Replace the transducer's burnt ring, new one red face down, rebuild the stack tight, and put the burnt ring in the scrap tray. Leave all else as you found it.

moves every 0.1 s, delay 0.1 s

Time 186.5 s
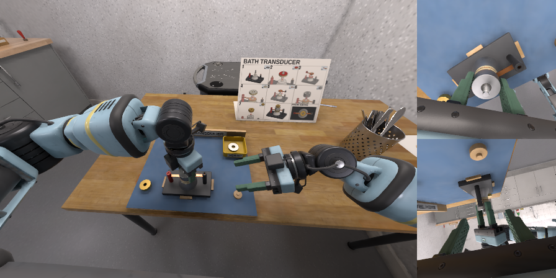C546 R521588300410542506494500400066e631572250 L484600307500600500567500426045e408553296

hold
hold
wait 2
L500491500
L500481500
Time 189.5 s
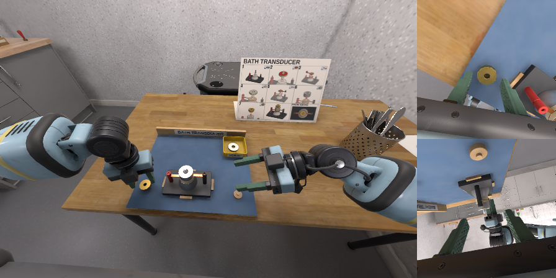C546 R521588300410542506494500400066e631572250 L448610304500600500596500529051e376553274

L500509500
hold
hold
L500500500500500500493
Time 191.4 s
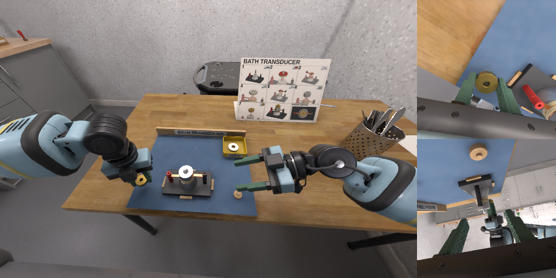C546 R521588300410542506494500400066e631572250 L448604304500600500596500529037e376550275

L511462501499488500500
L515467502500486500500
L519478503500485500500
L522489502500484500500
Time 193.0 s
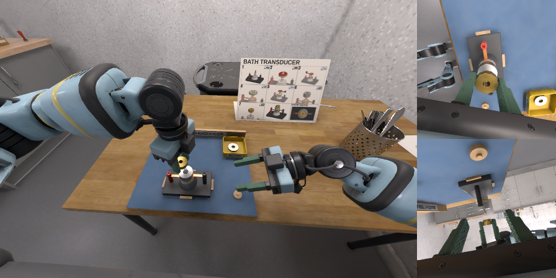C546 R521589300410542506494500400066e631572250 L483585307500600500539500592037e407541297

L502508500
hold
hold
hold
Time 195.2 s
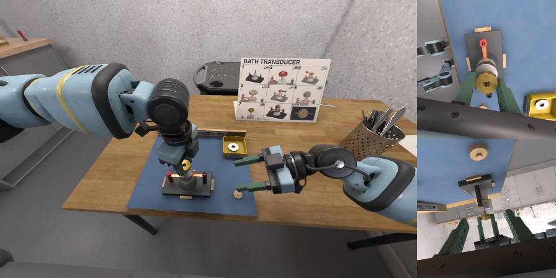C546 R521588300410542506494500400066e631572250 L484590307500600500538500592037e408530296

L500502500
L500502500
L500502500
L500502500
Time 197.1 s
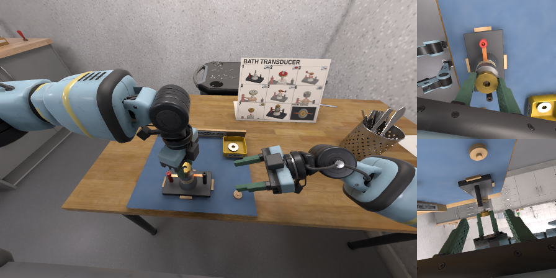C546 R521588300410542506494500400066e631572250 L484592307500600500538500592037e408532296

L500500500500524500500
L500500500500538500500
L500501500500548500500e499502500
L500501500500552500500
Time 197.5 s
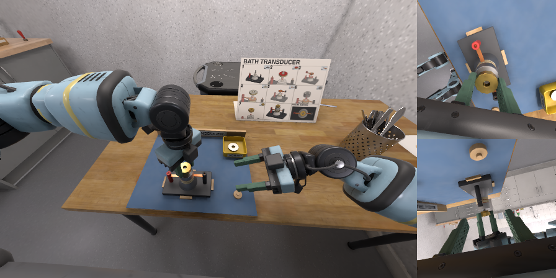C546 R521588300410542506494500400066e631572250 L484592307500600500567500575037e408533296

L500501500500553500500
L500501500500553500500e499502500
L500501500500554500500
L500501500500554500500
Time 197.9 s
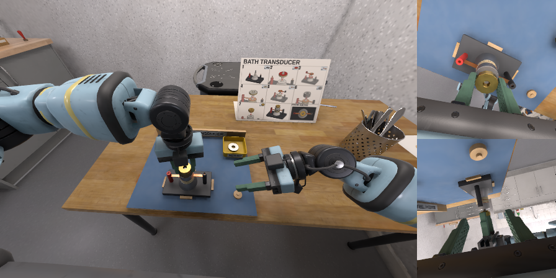C546 R521588300410543506494500400066e631572250 L484592307500600500600500506037e408534296

L500501500500554500500e499502500
L500501500500553500500
L501501500500554500500
L501501500500554500500e499501500
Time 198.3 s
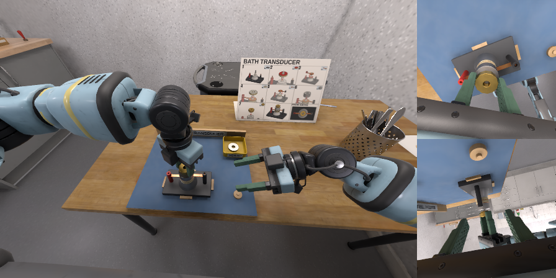C546 R521588300410542506494500400066e631572250 L484592307500600500573500432037e407535296

L501501500500553500500
L501501500500554500500
L501501500500554500500
L501501500500554500500e499501500
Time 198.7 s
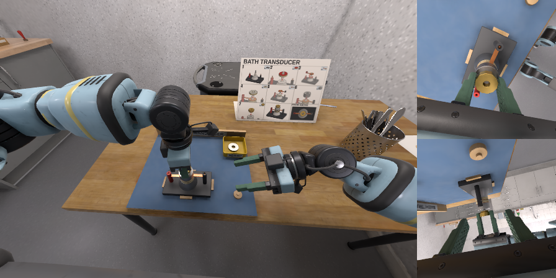C546 R521588300410543506494500400066e631572250 L484593307500600500501500400037e407536297

L501501500500553500500
L501501500500553500500
L501501500500554500500e499502500
L501501500500554500500
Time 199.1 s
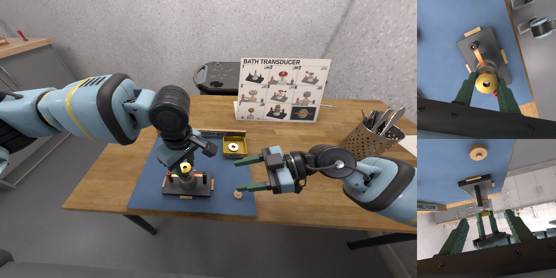C546 R521588300410543506494500400066e631572250 L484592307500600500429500429037e407537297

L501501500500553500500
L501501500500553500500e499502500
L500501500500554500500
L500501500500554500500e501499500
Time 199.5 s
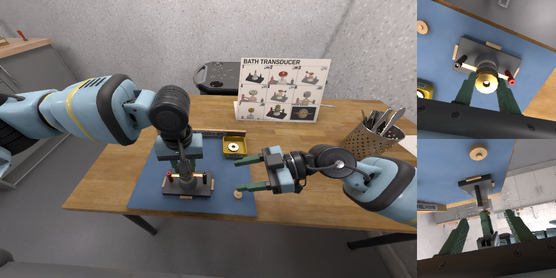C546 R521588300410543506494500400066e631572250 L484593307500600500400500503037e407538297

L500501500500552500500
L500501500500542500500
L500501500500530500500
L500501500500516500500
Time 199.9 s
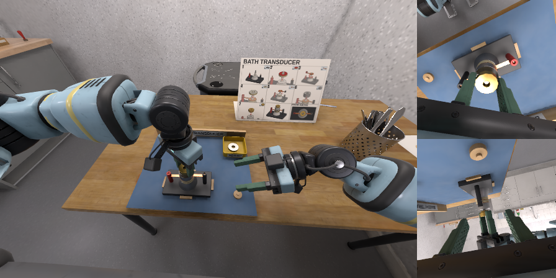C546 R521588300410542506494500400066e631572250 L484593307500600500428500570037e407538297

hold
hold
L500501500500500500500
hold
hold
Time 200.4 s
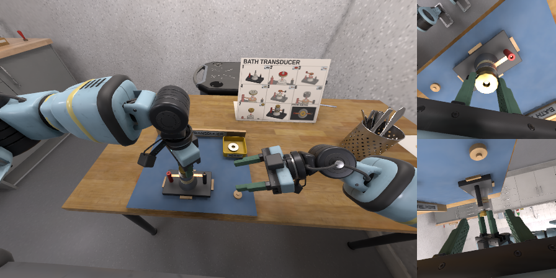C546 R521588300410542506494500400066e631572250 L484593307500600500439500579037e407539297

L500500500
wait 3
L500500500500500500514
L500500500500500500511
hold
hold
L500500500500496500500
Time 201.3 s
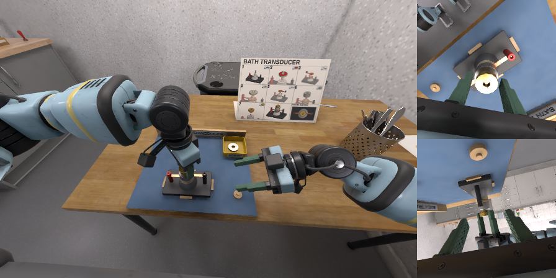C546 R521588300410542506494500400066e631572250 L484593307500600500439500579048e407539297

L500501500500485500500
L500501500500472500500
L500500500500459500500
L500500500500450500500e500497500
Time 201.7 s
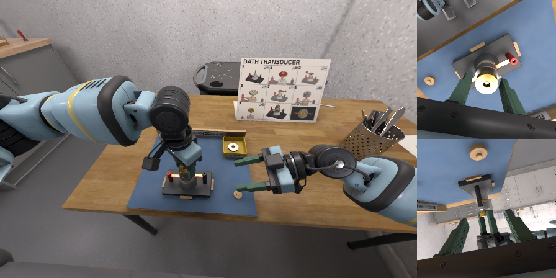C546 R521588300410542506494500400066e631572250 L484593307500600500423500564048e407539297

L500500500500447500500
L500500500500447500500
L500500500500447500500e501497500
L500500500500446500500
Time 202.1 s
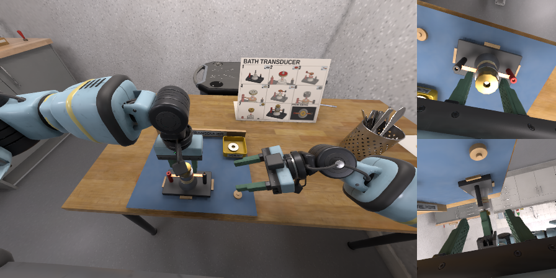C546 R521588300410542506494500400066e631572250 L484593307500600500400500493048e407539297

L500500500500447500500
L500500499499447500500e500498500
L500500500499447500500
L500500500500446500500
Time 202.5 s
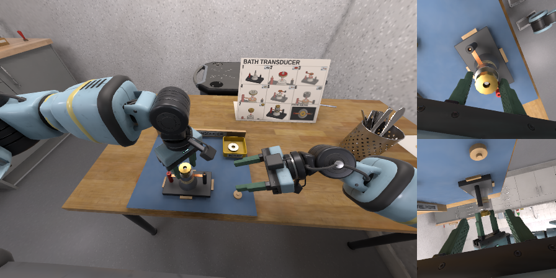C546 R521589300410543506494500400066e631572250 L484593307500600500436500423048e407538297

L500500500500446500500e500497500
L499500500500447500500
L499499501500447500500
L500499500500447500500
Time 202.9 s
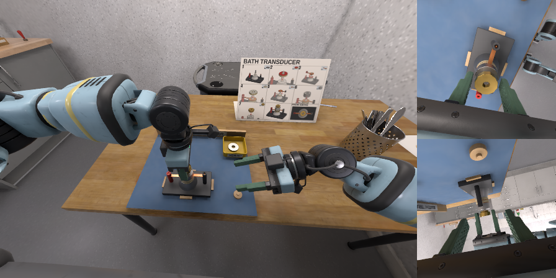C546 R521588300410542506494500400066e631572250 L484593307500600500512500401048e407537296

L500500500500446500500e501496500
L501500500500446500500
L500500500500446500500
L500500500499446500500e501497500
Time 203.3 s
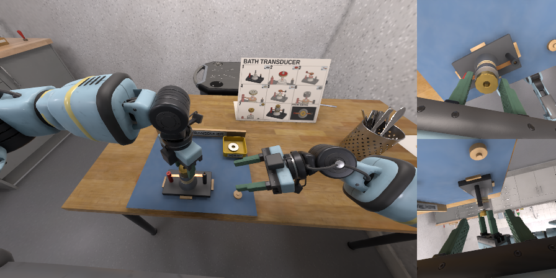C546 R521588300410542506494500400066e631572250 L484593307500600500580500440048e407536296

L500500500500447500500
L500500500500447500500
L500500499500447500500
L500500500500447500500e501497500
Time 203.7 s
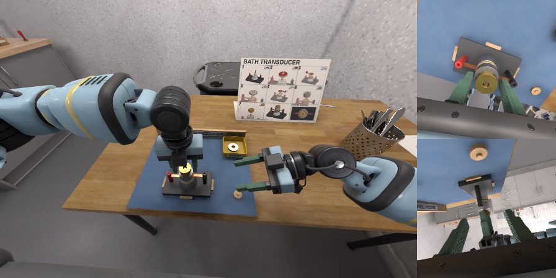C546 R521588300410542506494500400066e631572250 L484593307500600500597500525048e408536297

L500500500500446500500
L500499500500450500500
L500500500500461500500e500497500
L500500500500474500500
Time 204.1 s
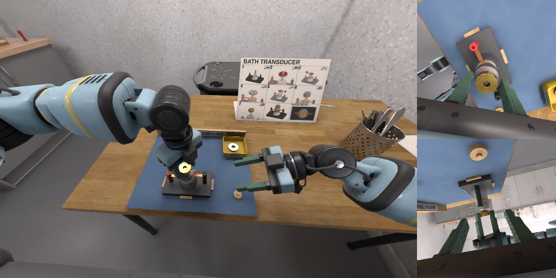C546 R521588300410542506494500400066e631572250 L484593307500600500559500581048e408535296

L500500500500488500500
L500499500
hold
L500500500500500500493
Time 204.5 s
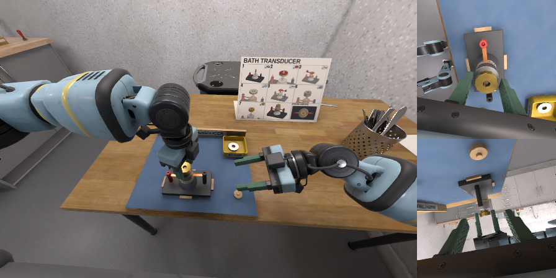C546 R517590301410542506493500400066e627574251 L480594308500600500538500592048e404536298

hold
L500500500500500500493
hold
L500500500500500500493
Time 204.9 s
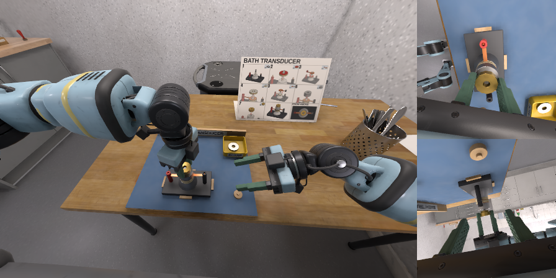C546 R517590301410542506493500400066e627575251 L480594308500600500538500592037e404536298

hold
hold
L500500500500500500504
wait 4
L500500500500512500500
L500500500500525500500
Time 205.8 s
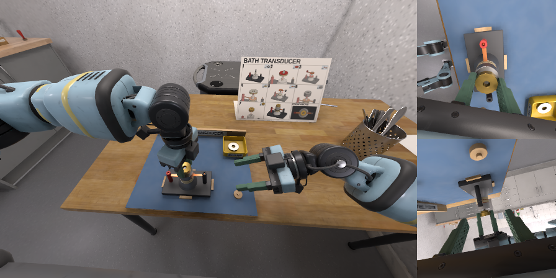C546 R517590301410542506493500400066e627575251 L480594308500600500540500592037e404536298

L500500500500538500500
L500500500500547500500e499501500
L500500500500552500500
L500500500500553500500
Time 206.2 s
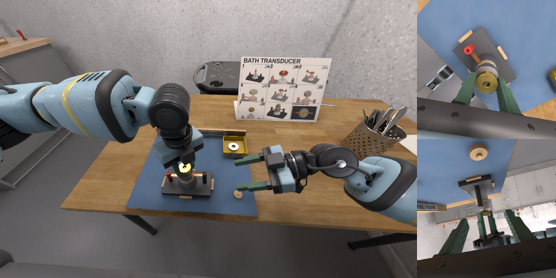C546 R517590301410542506493500400066e627575251 L480594308500600500585500552037e404537298

L500500500500553499500e500503500
L500500500500553499500
L500500500500554500500e500502500
L500500500500554500500
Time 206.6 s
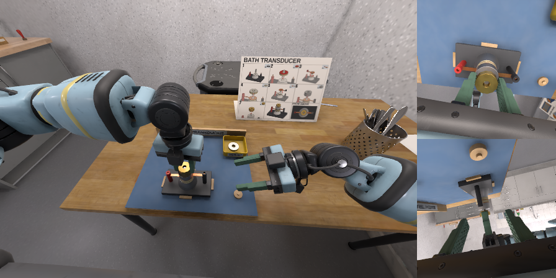C546 R517589301410542506493500400066e627574251 L480594308500600500597500474037e404538298

L500500500500553500500e500501500
L500500500500553500500
L500500500500554500500
L500500500500554500500e500501500
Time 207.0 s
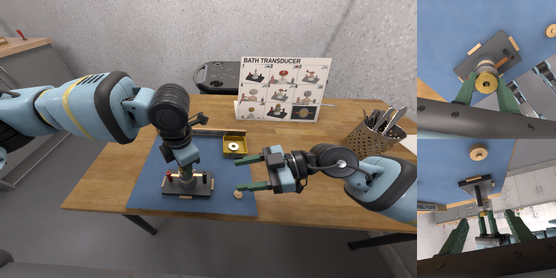C546 R517590301410542506493500400066e627575251 L480594308500600500549500413037e404539298

L500500500500553500500
L500500500500553500500
L500500500500554500500e500500500
L500500500500554500500
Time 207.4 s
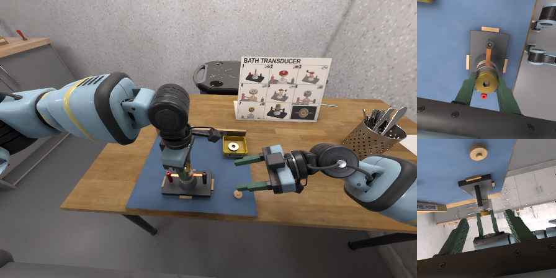C546 R517590301410542506493500400066e627575251 L480594308500600500471500404037e403540298

L500500500500553500500
L500500500500553500500e500502500
L500500500500554500500
L500500500500554500500
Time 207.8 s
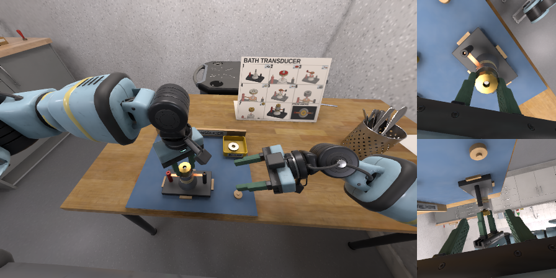C546 R517590301410542506493500400066e627574251 L480594308500600500411500455037e403541298

L500500500500554500500e500500500
L500500500500553500500
L500500500500553500500
L500500500500552500500e500499500
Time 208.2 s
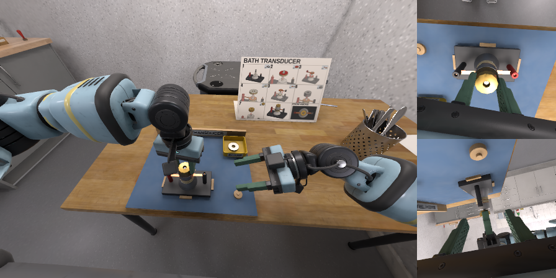C546 R517590301410542506493500400066e627575251 L480595309500600500409500542037e403542299

L500500500500543500500
L500500500500531500500
L500500500500517500500
hold
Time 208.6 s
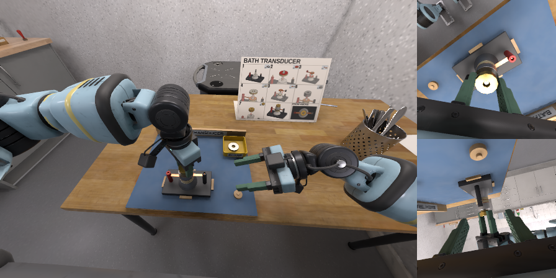C546 R517590301410542506493500400066e627575251 L480595309500600500438500579037e404542299

hold
L500500500500500500514
L500500500500500500511
hold
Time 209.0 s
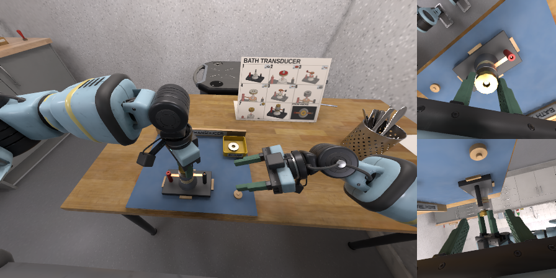C546 R517590301410542506493500400066e627575251 L480595309500600500440500580046e404542299

hold
L500500500500498500500
L500500500500489500500
L500500500500477500500
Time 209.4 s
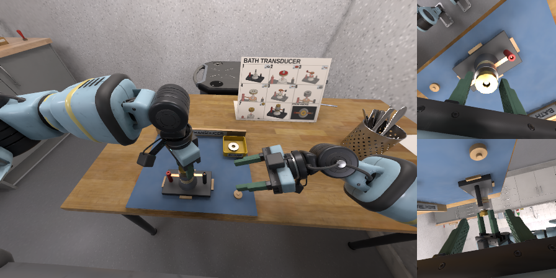C546 R517590301410542506493500400066e627575251 L480595309500600500437500578048e404542299

L500500500500463500500
L500500500500452500500e501496500
L500500500500448500500
L500500500500446500500
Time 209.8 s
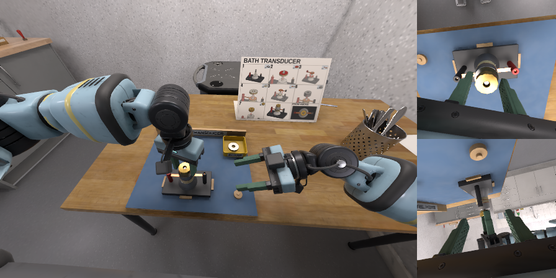C546 R517590301410542506493500400066e627575251 L480595309500600500404500529048e404541298

L500501500500446500500
L500500500500447500500e501497500
L500500500500447500500
L500499500500446500500
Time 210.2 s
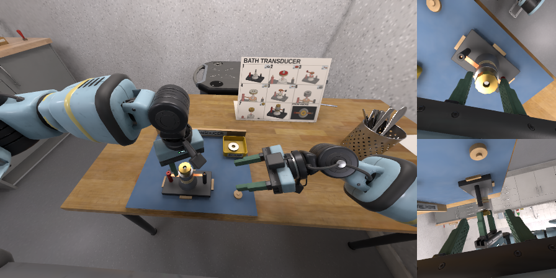C546 R517590301410542506493500400066e627575251 L480595308500600500413500451048e403541298

L500500500500446500500e500497500
L500500500500446500500
L500500500500447500500
L500500500499447500500e501497500
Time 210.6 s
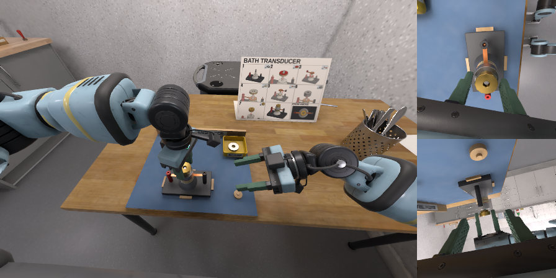C546 R517590301410542506493500400066e627575251 L480595308500600500475500403048e403540298

L500500500499446500500
L500500500500447500500
L500500500500447500500e500498500
L500500500500447500500
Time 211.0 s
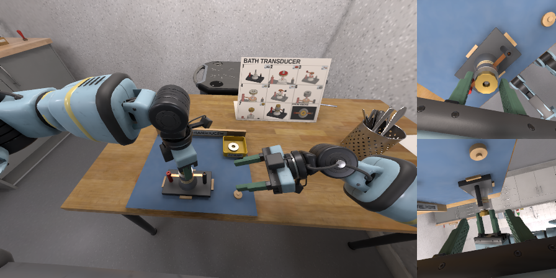C546 R515585299410542506493500400066e625570248 L478590306500600500552500415048e401535297

L500500500500447500500
L500500500500447500500e501498500
L500500500500446500500
L500500500500447500500e501497500
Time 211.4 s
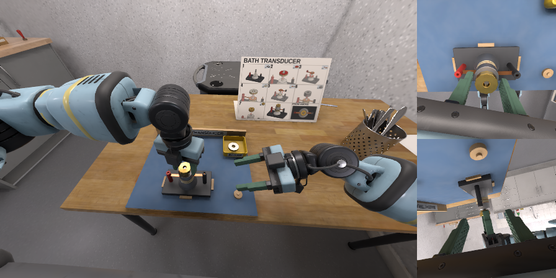C546 R517590301410542506493500400066e627574251 L480594308500600500598500479048e404539298

L500500500500446500500
L500500500500446500500e501497500
L500500500500447500500
L500500500500448500500e498495499
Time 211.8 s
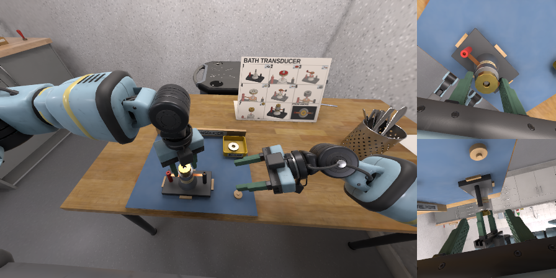C546 R517590301410542506493500400066e627575251 L480595308500600500583500556048e404537298

L500500500500457499500
L500500500500470500500
L500501499500484500500
hold
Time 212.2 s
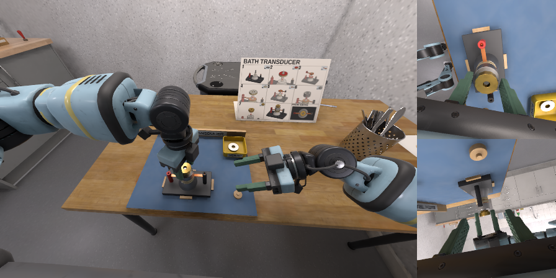C546 R521588300410543506494500400066e631572250 L484593307500600500540500592048e408535296

hold
L500500500500500500493
hold
L500500500500500500493
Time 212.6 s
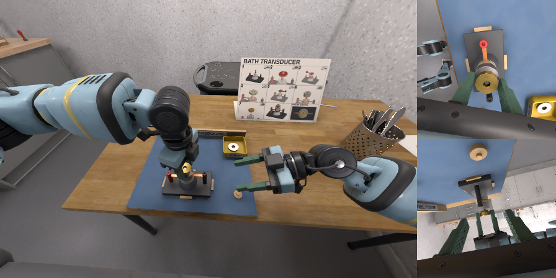C546 R521588300410542506494500400066e631572250 L484593307500600500538500593041e407535296

hold
L500500500500501500493
hold
L500500500500500500500
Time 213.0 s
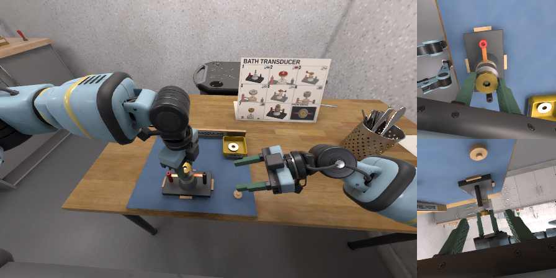C546 R521588300410542506494500400066e631572250 L484593307500600500538500592037e407535296

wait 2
L500500500500511500500
L500500500500524500500
L500500500500538500500
L500500500500548500500e499500500
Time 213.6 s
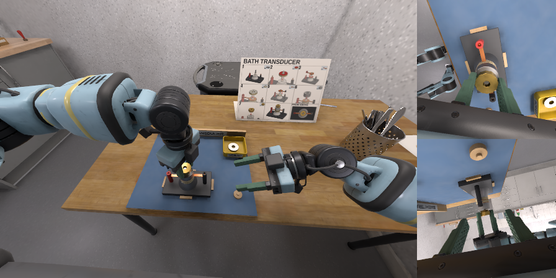C546 R521588300410542506494500400066e631572250 L484593307500600500553500585037e407535296

L500500500500553500500
L500500500500553500500
L500500500500554500500e500501500
L500500500500554500500
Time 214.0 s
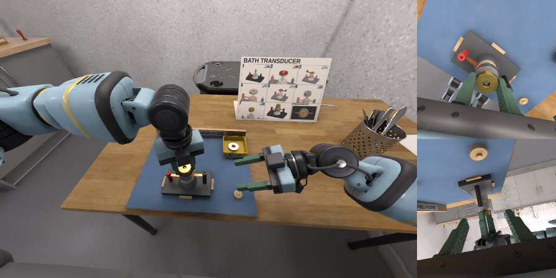C546 R517590301410542506493500400066e627574251 L480595308500600500597500524037e403538298

L500500500500553500500
L500500500500553500500
L500500500500554500500e500499500
L501500500500554500500
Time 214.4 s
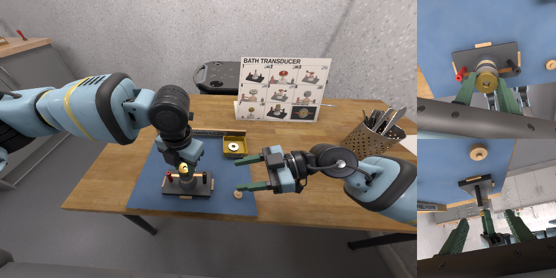C546 R517590301410543506493500400066e627575251 L480595308500600500585500447037e403540298

L501500500500553500500
L501500500500554500500
L501500500500554500500e499500500
L501500500500554500500
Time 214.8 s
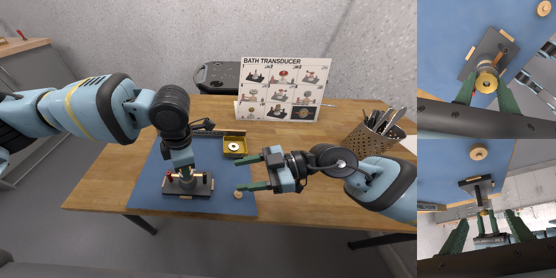C546 R517590301410543506493500400066e627575251 L480595308500600500520500402037e404540299

L501500500500554500500
L501500500500553500500
L501500500500553500500e499501500
L501500500500553500500
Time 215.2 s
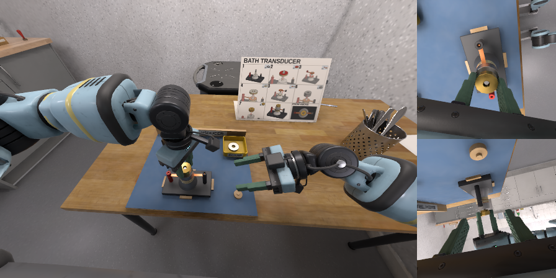C546 R517590301410543506493500400066e627575251 L480595308499600500443500418037e404541299

L501500500500554500500e500499500
L501500499500554500500
L500500499500554500500
L500500499499554500500
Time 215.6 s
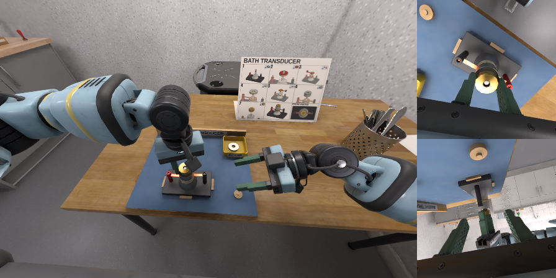C546 R517590301410543506493500400066e627575251 L480595309500600500401500483037e404541299

L500500499499554500500e500500500
L500500499500552500500
L500500499500543500500
L500500500500530500500
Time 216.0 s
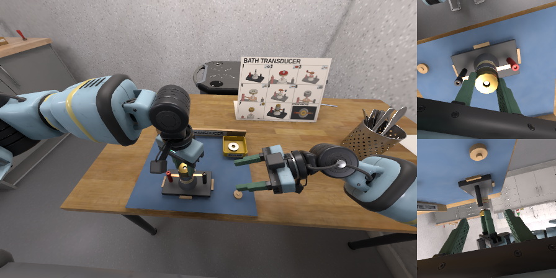C546 R517590301410542506493500400066e627575251 L480595309500600500419499559037e404542299

L500500500500516500500
hold
hold
L500500500500500500514
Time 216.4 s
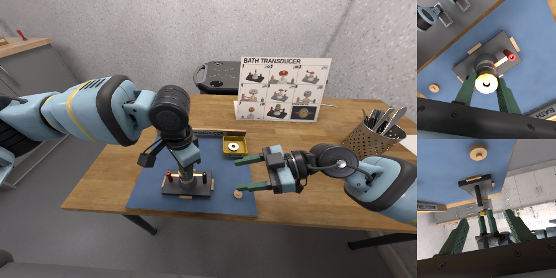C546 R517590301410542506493500400066e627575251 L480595309500600500439499580037e404542299

L500500500500500500511
hold
hold
L500500500500498500500
